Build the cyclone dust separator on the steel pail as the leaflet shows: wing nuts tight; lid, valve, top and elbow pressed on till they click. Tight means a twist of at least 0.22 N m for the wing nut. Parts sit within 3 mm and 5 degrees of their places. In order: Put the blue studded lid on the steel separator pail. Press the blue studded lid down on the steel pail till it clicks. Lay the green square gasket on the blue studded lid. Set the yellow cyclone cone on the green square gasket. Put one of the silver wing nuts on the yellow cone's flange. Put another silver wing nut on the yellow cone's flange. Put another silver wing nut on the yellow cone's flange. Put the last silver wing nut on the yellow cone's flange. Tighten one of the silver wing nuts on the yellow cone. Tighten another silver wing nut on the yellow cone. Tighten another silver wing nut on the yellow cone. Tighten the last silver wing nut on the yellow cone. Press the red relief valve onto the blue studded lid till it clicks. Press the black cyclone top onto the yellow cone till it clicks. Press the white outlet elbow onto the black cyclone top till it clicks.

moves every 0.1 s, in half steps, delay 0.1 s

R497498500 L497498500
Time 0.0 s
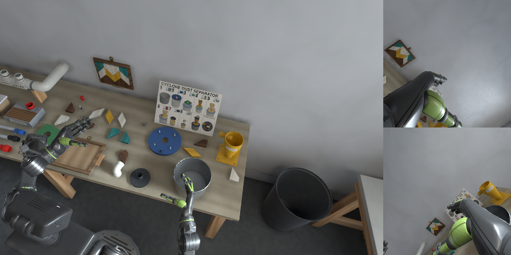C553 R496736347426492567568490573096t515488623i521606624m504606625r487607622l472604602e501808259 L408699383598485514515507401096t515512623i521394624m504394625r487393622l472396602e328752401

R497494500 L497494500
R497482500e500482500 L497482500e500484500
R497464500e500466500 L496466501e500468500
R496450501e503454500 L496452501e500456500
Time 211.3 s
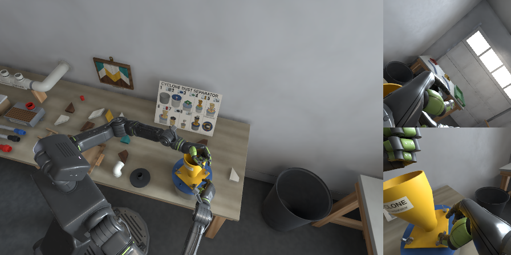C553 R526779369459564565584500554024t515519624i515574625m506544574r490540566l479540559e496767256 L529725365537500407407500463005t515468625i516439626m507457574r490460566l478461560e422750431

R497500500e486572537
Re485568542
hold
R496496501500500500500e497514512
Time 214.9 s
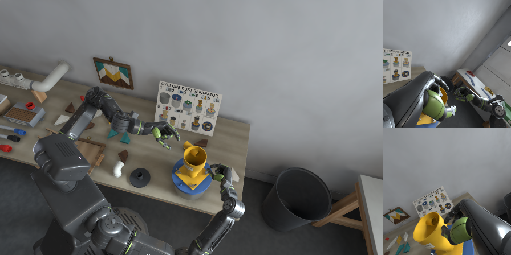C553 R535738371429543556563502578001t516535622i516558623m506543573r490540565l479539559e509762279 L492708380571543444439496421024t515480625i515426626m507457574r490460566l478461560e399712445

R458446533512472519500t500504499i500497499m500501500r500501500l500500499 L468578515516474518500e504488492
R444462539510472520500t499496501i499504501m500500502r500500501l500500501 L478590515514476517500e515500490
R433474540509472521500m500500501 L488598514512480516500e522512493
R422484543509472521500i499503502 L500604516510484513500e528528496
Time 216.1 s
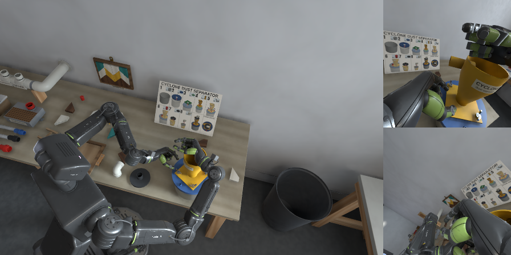C553 R496729393401500513513500599005t515532624i515561626m506543574r490540566l478539559e508774311 L496770390572564473464500407024t515480625i515426626m507457574r490460566l478461560e410737443

L508534504e500546497
L501518502e500522497
Le500502500
L497500502
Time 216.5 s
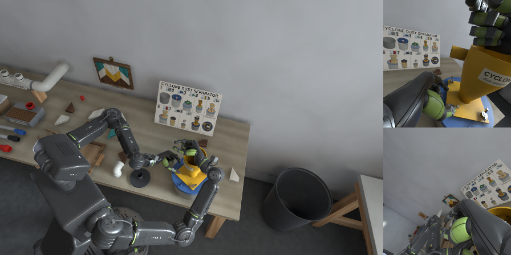C553 R496730393401500513513500599005t515532624i515561626m506543574r490540566l478539559e507775309 L498777391572564473465500406024t515480625i515426626m507457574r490460566l478461560e411748442

hold
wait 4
L498498501
hold
hold
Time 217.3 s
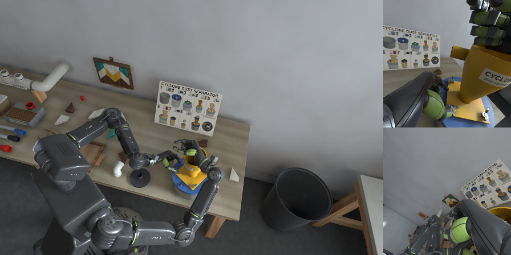C553 R496730393401500513513500599005t515532624i515561626m506543574r490540566l478539559e507775310 L498778391572564473465500406024t515480625i515426626m507457574r490460566l478461560e411747442

hold
R497500500
R497506500
R497510500
R496512501
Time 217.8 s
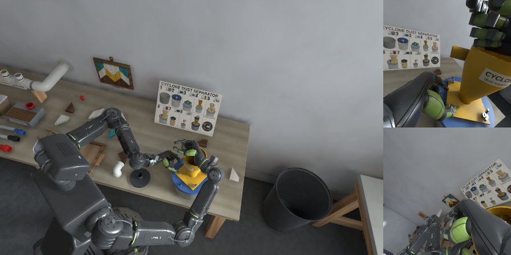C553 R496731393401500513513500599005t515532624i515561626m506543574r490540566l478539559e507775309 L498778391572564473465500406024t515480625i515426626m507457574r490460566l478461560e411747442

R496514501
R496518501
R497524502
R497526502l500500501
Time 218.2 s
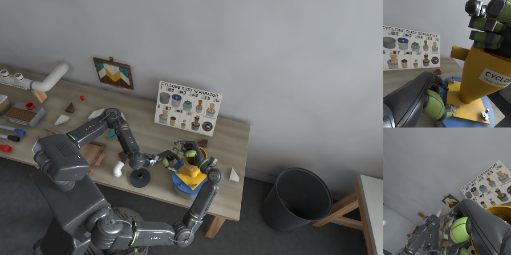C553 R496732393401501513513498599005t515532624i515561626m506543574r490540566l480539559e507776309 L498778391572564473465500406024t515480625i515426626m507457574r490460566l478461560e411747442

R497528502
R498530504l498499501
R498532504
R498532504
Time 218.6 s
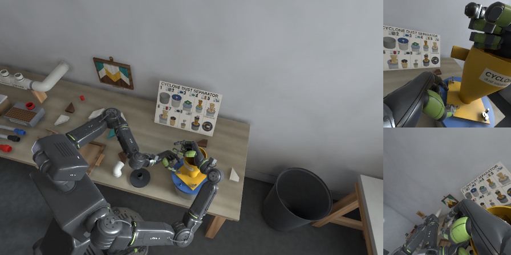C553 R495733393401504513513496599005t515532625i515561626m506543574r491540566l480539559e507776309 L498778391572564473465500406024t515480625i515426626m507457574r490460566l478461560e411748442

Rl497500501
R499530506
Rl499501502
Rl498501502
Rl498501502
R499530506 L501506502
R499532506 L501520502
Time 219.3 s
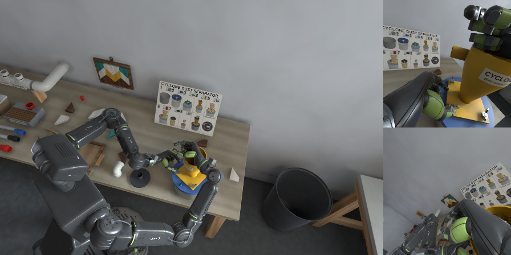C553 R495733392401505513513495599005t515532625i515561626m506543574r490540566l480539559e507776309 L498778391572564473465500406024t515480625i515426626m507457574r490460566l478461560e411748442

R501534507 L500530500e496538498
Rl496500502 L500528500e496544495
Rl497501502 L501518507e493528501
Rl496500502 L500508513e492510503
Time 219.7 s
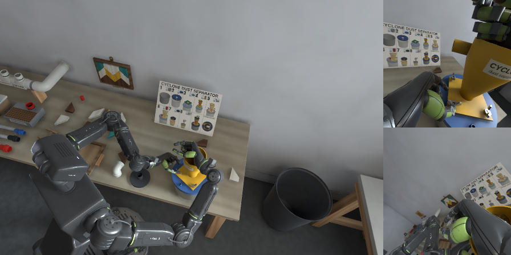C553 R495734392401505513513495599005t515532625i515561626m506543574r490540566l479539560e507776309 L498783391572564473465500406024t515480625i515426626m507457574r490460566l478461560e410754442

R501532507l498501502 L501500517
R499534508l497500502 L502500519
Rl498501502 L506500521
Rl497500502 L509500518
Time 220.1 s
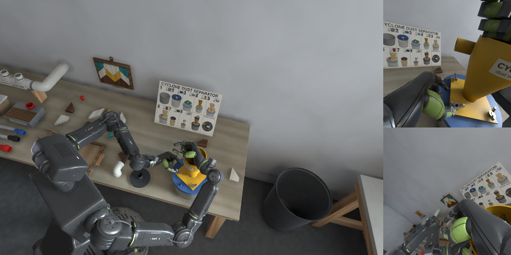C553 R495734392401506513513496599005t515532625i515561626m506543574r490540566l478539560e507776309 L498783393572564473465500406024t515480625i515426626m507457574r490460566l478461560e408755443

Rl498500502 L512498516
Rl497500501 L515500516
R501534507l498501501 L516500513
Rl498500501 L516502510t502496499
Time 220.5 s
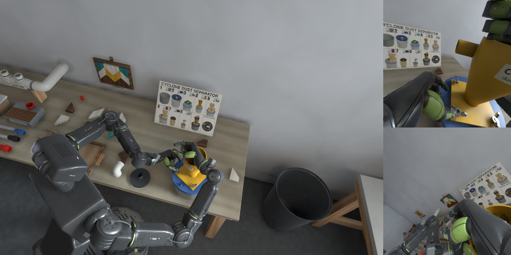C553 R495734392401506514513496599005t515532625i515561626m506543574r490540566l478539560e507776309 L500783396572564473465500407027t514484625i515426626m507457574r490460566l478461560e408755444

L517502505t502495499
L517502502t503494499
L519502498t503494499
L523504494t504493500
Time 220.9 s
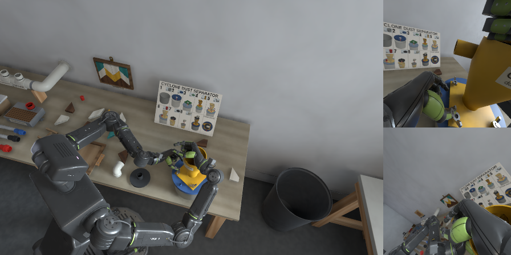C553 R495734392401506514513496599005t515532625i515561626m506543574r490540566l478539560e507776309 L503783397572564473464500407027t513484624i515426626m507457574r490460566l478461560e408755443

Rl499500501 L525506490e522496483
R502536509l498500501 L527508486t509492500
Rl498500501 L526512482t511492500
R502538509 L528514481t514493501
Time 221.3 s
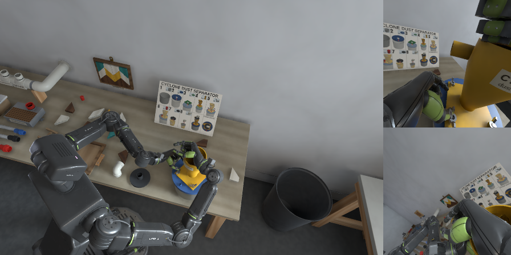C553 R495734392401506514514495599005t515532625i515561626m506543574r490540566l478538560e507776309 L504782396571564472464500407025t507481623i515426626m507457574r490460566l478461560e410754442

L526516482t517495502
L527516479t520497502
Rl498501501 L525518477t521499502
Rl497501501 L523518474t523501502
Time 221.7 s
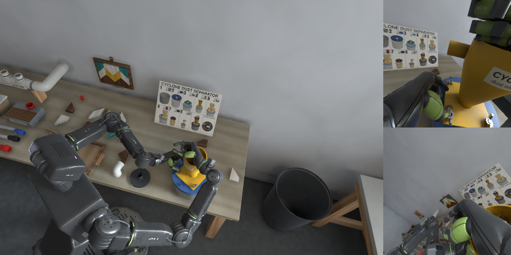C553 R495734392401507515514495599005t515532625i515561626m506543574r490540566l478538560e507776309 L505782393571565472463500407019t505475622i515426626m507457574r490460566l478461560e412754440

Rl498501501 L517516476t523504502
Rl497500501 L506508485t511502500
Rl499500501 L488502491t493504500
Rl498500501 L486500496t487503500
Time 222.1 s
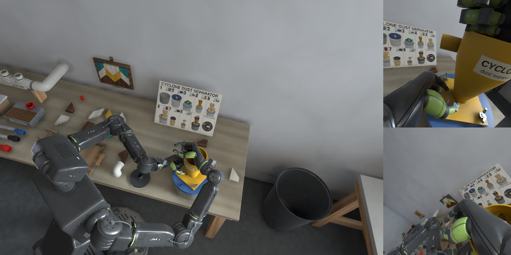C553 R496734392401507514514495599005t515532625i515561626m506543574r490540566l478539560e507776308 L507784388571564473464500407021t529477624i515426626m507457574r490460566l478461560e415756437

L487500500
Rl497500502 L487500503t494501500
Rl498500502 L482500506e492494509
Rl498500502 L476500509e489494511
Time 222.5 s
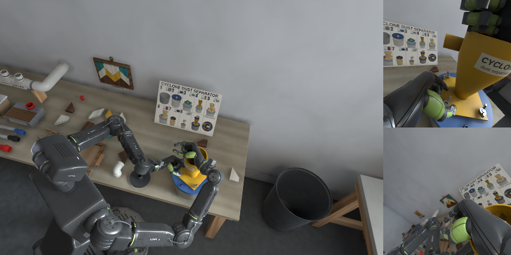C553 R496734392401507514514495599005t515532625i515561626m506543574r490540566l478539560e507776308 L504784388572564473465500406024t516480624i515426626m507457574r490460566l478461560e414756438

L476500511e484498515
L481502515e482500516
L488500520
L492498519
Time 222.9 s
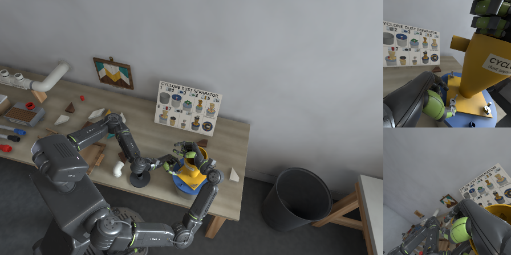C553 R496734392401507514514495599005t515532625i515561626m506543574r490540566l478538560e507776308 L499784389572564473465500406025t515482625i515426626m507457574r490460566l478461560e411756441

L496498521
L502500522t499497500
Rl498501501 L505500522t499496499
L508500519
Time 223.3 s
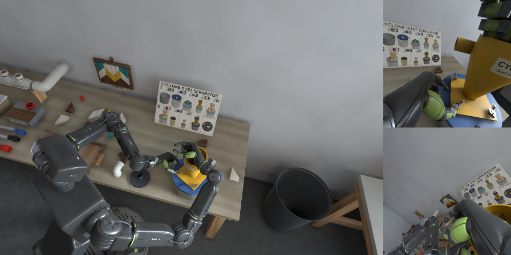C553 R496734392401507514514495599005t515532625i515561626m506543574r490540566l478538560e507776309 L498784393572564473465500406027t515484625i515426626m507457574r490460566l478461560e409755443

L507500515t500495499
L505500509t500495499
Lt500494499
L502500506
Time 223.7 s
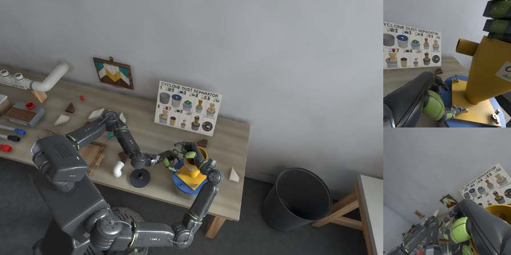C553 R496734392401507514514495599005t515532625i515561626m506543574r490540566l478539560e507776309 L499784395572564473465500406026t515482624i515426626m507457574r490460566l478461560e408755444

hold
Rl497500501
Rl498500502 Lt501495500
L505500506
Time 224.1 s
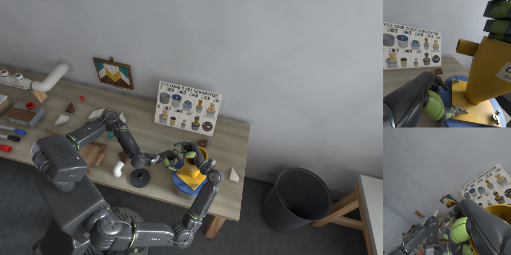C553 R496734392401507514514495599005t515532625i515561626m506543574r490540566l478539560e507776309 L499784395572564473465500406025t514481624i515426626m507457574r490460566l478461560e407755444

L513500510
L517500512
L517502509
L517502505
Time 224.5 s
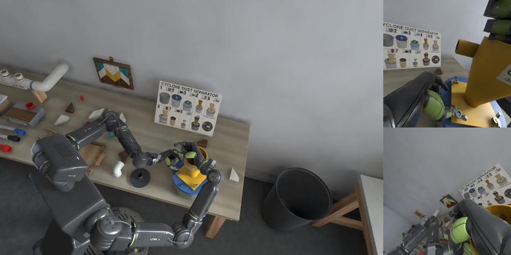C553 R496734392401507514514495599005t515532625i515561626m506543574r490540566l478538560e507776309 L501784396572564473465500406024t514480624i515426626m507457574r490460566l478461560e408755444

Rl498500501 L517504505t503496500e509496493
L518504501t503496500e514496489
L522504495e517498486
L524506491e520498484
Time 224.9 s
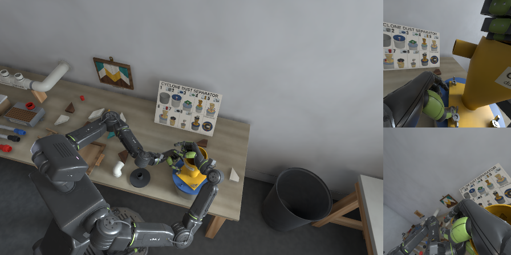C553 R496734392401507514514495599005t515532625i515561626m506543574r490540566l478538560e507776309 L504783396572564473464500407026t513482625i515426626m507457574r490460566l478461560e409755442

R497536510 L524508489t505494500e522504480
L524512486t508494500e522504480
Rl498501501 L523514484t511495500e521504481
Rl497501501 L524516481t513496501e523510477
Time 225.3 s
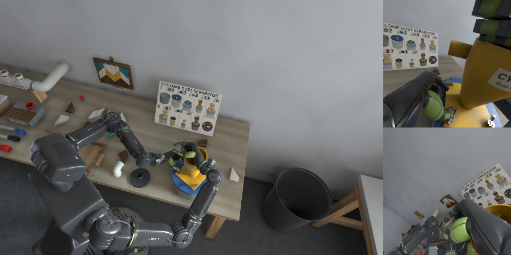C553 R495734392401507515514495599005t515532625i515561626m506543574r490540566l478538560e507776308 L505782394571564472464500407024t508480624i515426626m507457574r490460566l478461560e411754441

R497538510l498501501 L524516479t515497501e524510476
Rl497500502 L521516475t517499502
Rl498500502 L520516474t519501502
L516516472t520504502
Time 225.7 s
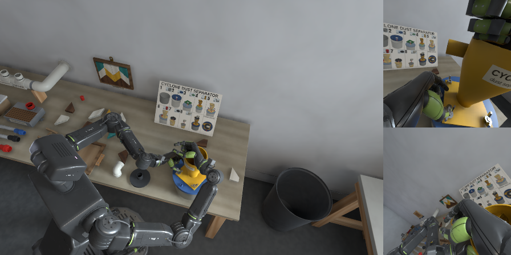C553 R495734392401507515515495599005t515532625i515561626m506543574r490540566l478539559e507777308 L505782392571565472463500407017t507474622i515426626m507457574r490460566l478461560e413754440

L512516473t521508502
Rl497501502 L507514477t522512503
Rl498501502 L500510490t509508501
Rl497501502 L486502498t492503500
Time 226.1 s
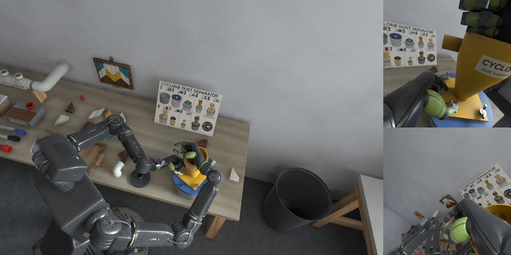C553 R496734392401507515515495599005t515532625i515561626m506543574r490540566l478538560e507777308 L506784388571564472464500407022t527479624i515426626m507457574r490460566l478461560e415755437

Rl498501502 L481500505t488500500
R496536511l498500501 L479500509t489499500
L477500513
L477500516t497500500e484494515
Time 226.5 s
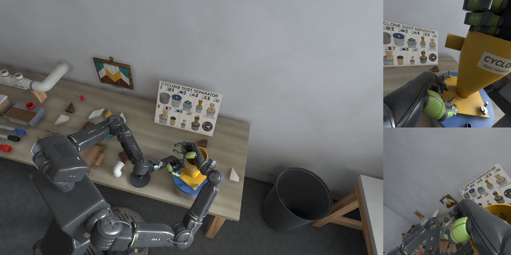C553 R496734392401507515514495599005t515532625i515561626m506543574r490540567l478539560e507777308 L503784388572564473465500406025t518481625i515426626m507457574r490460566l478461560e414756439

L481498518
L489498519
L496500518
L502500522
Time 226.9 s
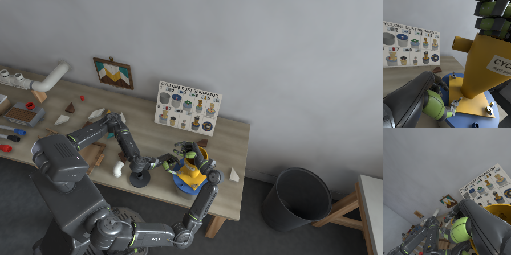C553 R496734392401507515514495599005t515532625i515561626m506543574r490540566l478538560e507776308 L498784391572564473465500406025t515481625i515426626m507457574r490460566l478461560e410755442

L505500522
L507500522t500496499
L509500521
L512500519t500495499
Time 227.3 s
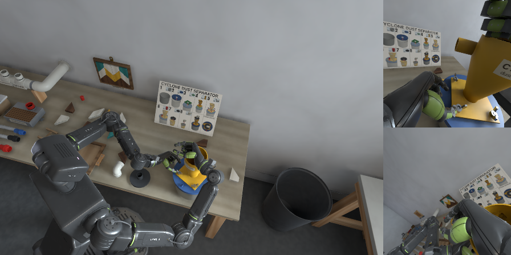C553 R496734392401507515514495599005t515532625i515561626m506543574r490540566l478538560e507776308 L499784394572564473465500406028t515484625i515426626m507457574r490460566l478461560e408755443

L514500514t500494499
L516500510
L518502506t501494500
L518502504t501494500
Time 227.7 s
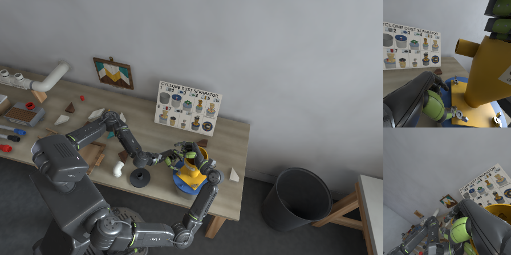C553 R496734392401507515514495599005t515532625i515561626m506543574r490540566l478538560e507776308 L502784396572564473465500406026t514482624i515426626m507457574r490460566l478461560e408755443

L517504499e514496489
L519506495e519496485
L523506490t503493499e522498483
L523506487
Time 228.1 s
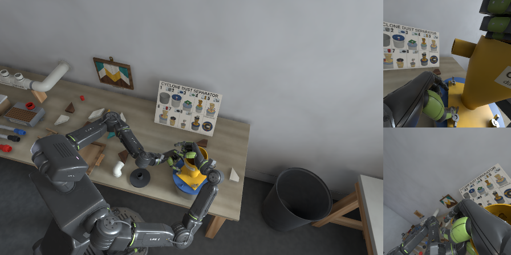C553 R496734392401507515514495599005t515532625i515561626m506543574r490540566l478538560e507776308 L505784396572564473464500407026t513483624i515426626m507457574r490460566l478461560e410755442

L516502488t502501500
L509500488t501505501
Rl498501502 L504500489t501507502
L503500485t501508501
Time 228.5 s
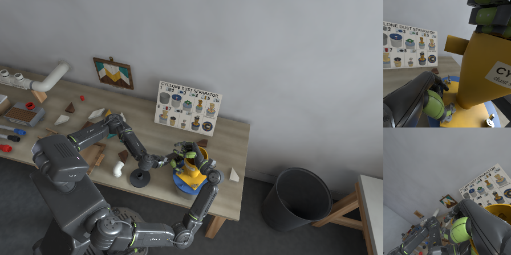C553 R496734392401507515515495599005t515532625i515561626m506543574r490540566l478538560e507777308 L508785393572564473465500406018t515475623i515426626m507457574r490460566l478461560e413755439

L502500483t502508501
Rl497500502 L496502482t502508501
Rl498501502 L494502482t503509501
Rl498500502 L491502482
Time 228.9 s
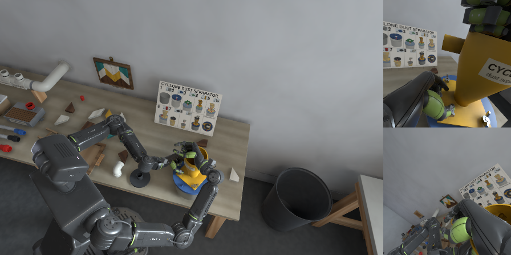C553 R496734392401507515515495599005t515532625i515561626m506543574r490540566l478538560e507777308 L508784391572564473465500406020t514476624i515426626m507457574r490460566l478461560e415755438

Rl499501502 L488502481t503512501
Rl497501502 L485502484t503514501
Rl498501502 L484502487t502516501
Rl497501502 L481502489t501518501e498498501
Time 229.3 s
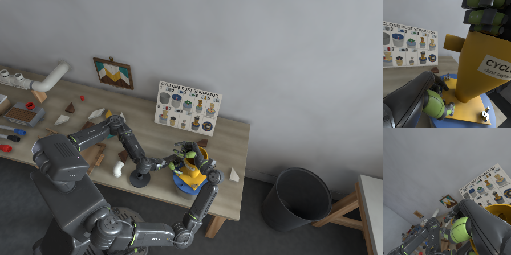C553 R496734392401507515515496599005t515532625i515561626m506543574r490540566l478538560e507777308 L506784389572564474466500406017t516473624i515426626m507457574r490460566l478461560e414756438

Rl498501502 L474502493t500519501e492494509
R495534509 L472502497t497521501
L473504501t494521501
L475502507t491522501
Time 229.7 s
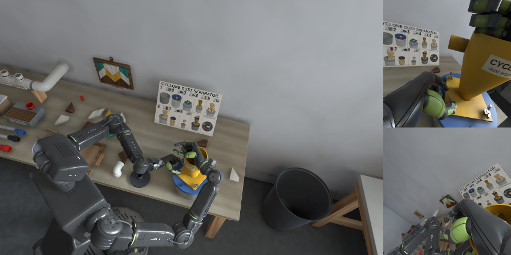C553 R496734392401507515515496599005t515532625i515561626m506543574r490540566l478538560e507776308 L502784390572564474466500406018t522475624i515426626m507457574r490460566l478461560e413755439

L479502509t489522500
L484504512t487520500
L491506515t486515499
L502506519t489502499
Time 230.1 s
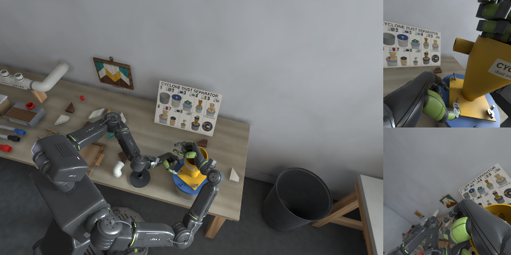C553 R496734392401506515514496599005t515532625i515561626m506543574r490540567l478539560e507776308 L499784392572564473465500406037t519493625i515426626m507457574r490460566l478461560e410756442

L508500519t500488500
L507500515t504484501
Lt505487500
L501500504
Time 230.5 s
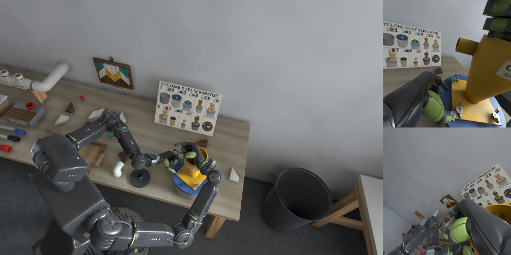C553 R496734392401506515514495599005t515532625i515561626m506543574r490540567l478539560e507776308 L500784395572564473465500406031t512487625i515426626m507457574r490460566l478461560e408756443

hold
Rl498500501
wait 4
L502502506
hold
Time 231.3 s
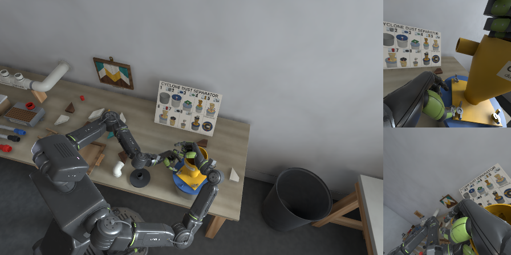C553 R496734392401506515514496599005t515532625i515561626m506543574r490540567l478538560e507776308 L500784395572564473465500406024t515481624i515426626m507457574r490460566l478461560e408756443

hold
L502502503
Rl498501501
L501500502
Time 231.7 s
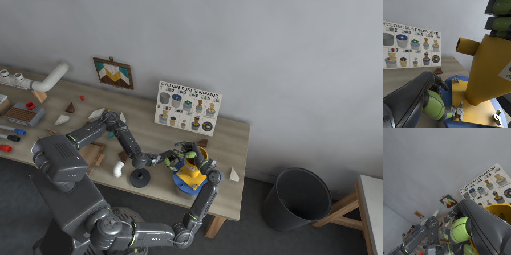C553 R496734392401506515514496599005t515532625i515561626m506543574r490540567l478538560e507776308 L500785396572564473465500406024t515481624i515426626m507457574r490460566l478461560e408756444

L500488500
L502472499e507478499
Rl498500502 L513472490502500506500
Rl497500502 L526484475504500512500
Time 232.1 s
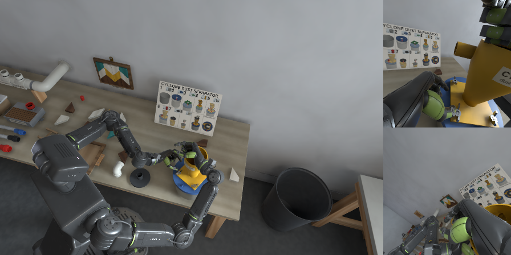C553 R496734392401506515514495599005t515532625i515561626m506543574r490540566l478539560e507776308 L500781395572564473465500406024t515481624i515426626m507457574r490460566l478461560e408754443

Rl498500502 L532500467504500512500
Rl498500502 L531510468504500512500
Rl499501502 L521518481502500509500
Rl497501501 L508520494e510500490
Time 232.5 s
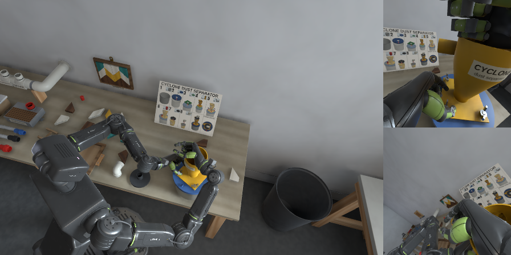C553 R496734392401506515514496599005t515532625i515561626m506543574r490540567l478538560e507776308 L507782388565571475465500406024t515481624i515426626m507457574r490460566l478461560e417751436

Rl498501501 L495516504
Rl497500502 L488506507
Rl499500502 L481504505
Rl498500502 L477502503
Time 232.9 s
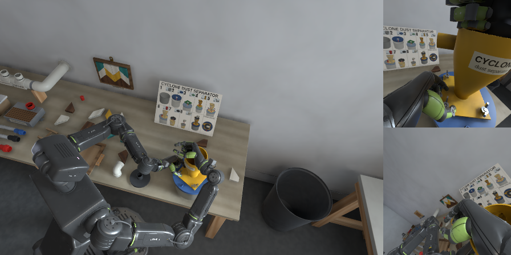C553 R496734392401507515514496599005t515532625i515561626m506543574r490540567l478538560e507776308 L505784388565572476465500406024t515481624i515426626m507457574r490460566l478461560e418752436

Rl498501501 L476500509
Rl497501501 L480500516
Rl498501501 L485500520
Rl498500502 L489500519
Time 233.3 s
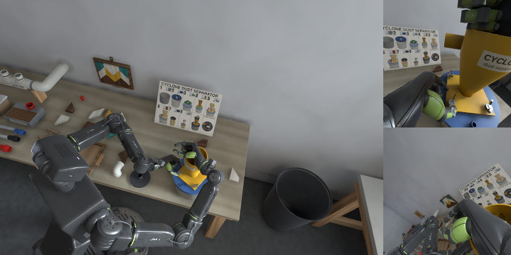C553 R496734392401506515514496599005t515532625i515561626m506543574r490540567l478539560e507776308 L501785389565572475465500406026t516482624i515426626m507457574r490460566l478461560e415752438

L495498519t498498500
L499498521
L503498523t498496500
L505500522
